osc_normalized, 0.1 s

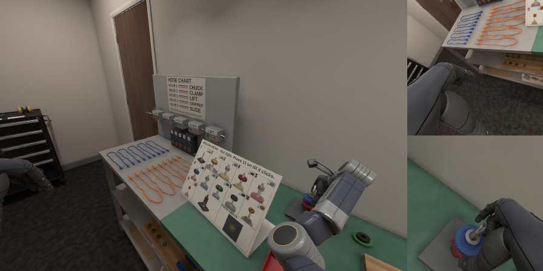R 626 -507 114, 16 20 -97, 79 -61 0, 47, tips 15 4 124, 15 89 125, 7 43 74, -10 40 66, -21 39 60. L 429 341 332, 0 0 -100, -100 0 0, 96, tips 15 12 123, 21 -106 124, 4 -106 125, -13 -107 122, -28 -104 102. Base. Camera 127 -9 595, 93 -9 -37, -9 -100 0

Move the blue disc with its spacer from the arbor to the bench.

[0.001, 0.002, -0.005, 0.000, 0.000, 0.000, 0.02, 0.000, 0.000, 0.000, 0.000, 0.000, 0.000, 0.000, 0.000, 0.000, 0.000, 0.000, 0.000, 0.000, 0.000, 0.000, 0.000, 0.000, 0.000, 0.000, 0.000, 0.000, -1.00, 0.000, 0.000, 0.000, 0.000, 0.000, 0.000, 0.000, 0.000, 0.000, 0.000, 0.000, 0.000, 0.000, 0.000, 0.000, 0.000, 0.000, 0.000]
